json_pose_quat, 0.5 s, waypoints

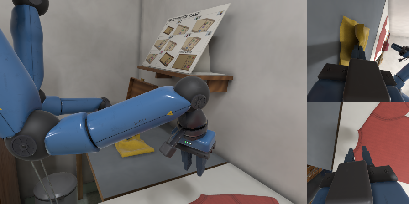R 590 -187 138, 25 23 -94, 67 -74 -1, 28. L 444 228 35, 55 -63 -55, 17 -56 81, 2. Base. Camera 376 -598 420, 21 95 -24, 98 -20 6
{"right": {"position": [0.590, -0.187, 0.138], "rotation": [0.065, -0.919, -0.354, -0.161], "gripper": 0.028}, "left": {"position": [0.444, 0.228, 0.035], "rotation": [0.422, 0.855, 0.207, 0.218], "gripper": 0.002}, "base": [0.000, 0.000, 0.000]}

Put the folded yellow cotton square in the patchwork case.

{"left": {"position": [0.444, 0.228, 0.036], "gripper": 0.030}}
